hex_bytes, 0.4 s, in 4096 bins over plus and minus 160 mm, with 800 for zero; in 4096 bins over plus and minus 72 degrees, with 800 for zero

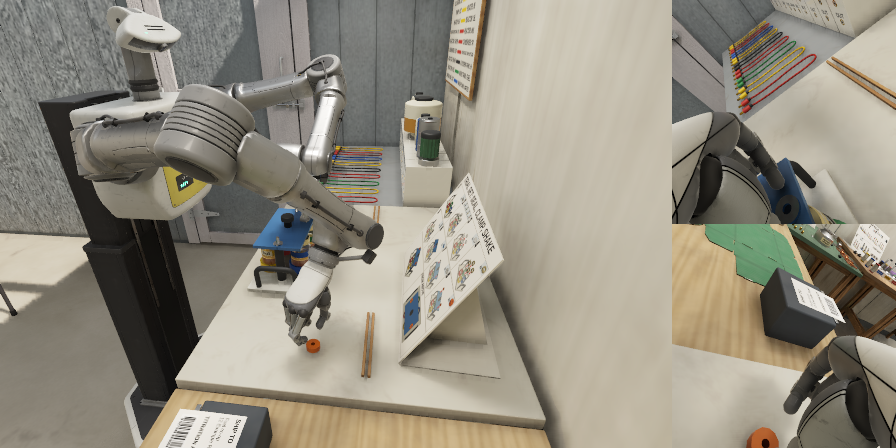R -62 539 555, 0 100 0, -62 0 -79, 19, tips 16 26 122, 17 75 123, 7 47 80, -11 43 71. L -90 461 947, 0 100 0, -14 0 -99, 20, tips 16 -25 122, 18 -76 123, 7 -47 80, -11 -43 72. Base. Camera 583, -1 46 89, 100 2 0

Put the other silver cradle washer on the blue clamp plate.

800800800800800800D14800800800800800800800800800800800800800800800800800800E7D81278E7FC80986D7FE800800800800800800800800800
